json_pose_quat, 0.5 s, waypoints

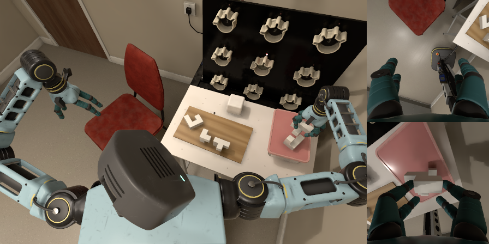R 376 -574 186, -2 3 -100, -79 -61 0, 48, tips 19 -31 132, 19 33 131, -19 25 131, -19 -25 130. L 399 289 411, 0 0 -100, 0 -100 0, 112, tips 19 66 131, 19 -66 131, -19 -66 131, -19 66 131. Base. Camera -26 -112 1020, 49 5 -87, -4 -100 -8
{"right": {"position": [0.376, -0.574, 0.186], "rotation": [0.008, -0.897, 0.441, 0.017], "gripper": 0.048, "thumb": [0.019, -0.031, 0.132], "index": [0.019, 0.033, 0.131], "middle": [-0.019, 0.025, 0.131], "ring": [-0.019, -0.025, 0.130]}, "left": {"position": [0.399, 0.289, 0.411], "rotation": [0.000, 1.000, 0.000, -0.001], "gripper": 0.112, "thumb": [0.019, 0.066, 0.131], "index": [0.019, -0.066, 0.131], "middle": [-0.019, -0.066, 0.131], "ring": [-0.019, 0.066, 0.131]}, "base": [0.000, 0.000, 0.000]}

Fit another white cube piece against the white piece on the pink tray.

{"right": {"position": [0.376, -0.574, 0.182], "rotation": [0.006, -0.898, 0.439, 0.014], "gripper": 0.033, "thumb": [0.019, -0.023, 0.130], "index": [0.019, 0.020, 0.129], "middle": [-0.019, 0.021, 0.129], "ring": [-0.019, -0.020, 0.129]}, "left": {"position": [0.399, 0.290, 0.411]}}
